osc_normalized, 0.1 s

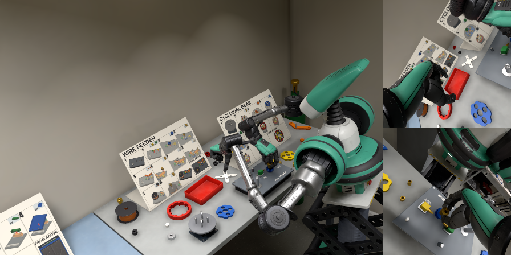R 356 58 90, 0 0 -100, -100 1 0, 16, tips 15 31 124, 24 63 125, 6 62 124, -10 40 63, -21 39 57. L 455 306 205, 17 5 -98, -76 64 -10, 33, tips 15 -14 124, 15 -79 126, 7 -44 74, -10 -41 66, -21 -39 59. Base. Camera -352 1464 1169, 56 -68 -48, -81 -58 -12

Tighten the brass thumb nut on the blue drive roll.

[0.006, -0.001, -0.002, -0.003, -0.006, -0.341, 0.96, 0.000, -0.007, 0.006, 0.000, 0.000, 0.000, -0.005, 0.006, 0.006, 0.000, 0.000, 0.000, 0.000, 0.000, 0.000, 0.000, 0.000, 0.000, 0.000, 0.000, 0.000, 0.31, 0.000, 0.000, 0.000, 0.000, 0.000, 0.000, 0.000, 0.000, 0.000, 0.000, 0.000, 0.000, 0.000, 0.000, 0.000, 0.000, 0.000, 0.000]
